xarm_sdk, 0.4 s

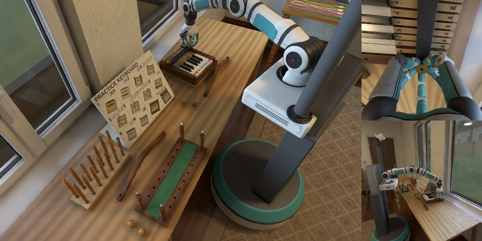R 774 -123 91, 0 0 -100, 75 -66 0, 20, tips 0 -18 145, 17 -6 145, 10 15 145, -11 14 145, -18 -5 145. Base. Camera -159 909 1017, 44 -45 -77, -71 -70 0
arm.set_servo_cartesian([774.4, -123.5, 91.4, 180.0, 0.1, 48.7])
arm.set_gripper_position(109)
arm.move_thumb(0.0, -18.5, 145.4)
arm.move_index(17.4, -5.9, 145.4)
arm.move_middle(10.0, 15.3, 145.3)
arm.move_ring(-10.9, 14.1, 145.2)
arm.move_little(-17.5, -4.8, 145.4)
base.move(0.0, 0.0, 0.0)

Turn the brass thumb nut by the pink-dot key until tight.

arm.set_servo_cartesian([774.3, -123.0, 91.8, 180.2, -0.2, -0.9])
arm.set_gripper_position(30)
arm.move_thumb(0.0, 6.2, 128.7)
arm.move_index(-14.9, 6.7, 118.6)
arm.move_middle(-8.0, -13.7, 120.3)
arm.move_ring(8.0, -13.9, 119.6)
arm.move_little(17.3, 0.4, 117.6)
base.move(0.1, 0.0, 0.0)
